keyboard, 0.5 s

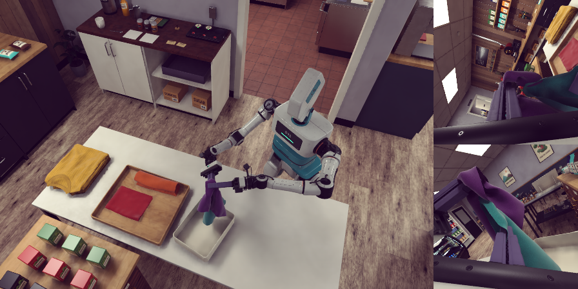R -36 1411 839, 3 4 -100, -73 69 0, 2. L -40 1274 789, -99 -1 -11, -6 90 44, 3. Base. Camera 1721, 0 77 64, 100 1 0

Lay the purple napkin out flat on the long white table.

R> d1 r4 s2 i3 e1 l19 x1 L> d1 i11 j2 x3
